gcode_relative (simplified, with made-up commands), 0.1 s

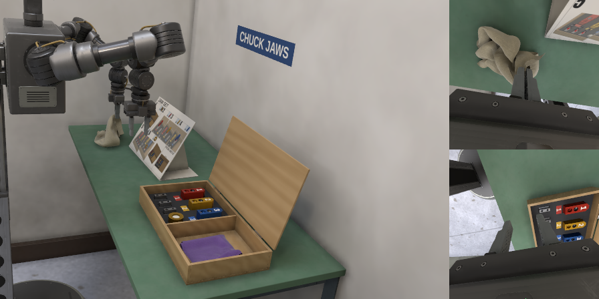R 399 -160 283, 0 0 -100, 100 1 0, 45. L 461 443 153, 1 1 -100, -4 -100 -1, 2. Base. Camera -77 -1770 880, 44 83 -35, 90 -43 12

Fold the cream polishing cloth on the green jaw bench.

T1 G91 G1 X0.1 Y1.1 Z-0.1 A0.5 B0.1 C0.0 S35.2
T2 G91 G1 X-1.1 Y-3.1 Z0.7 A-0.5 B0.0 C-0.4 S2.7
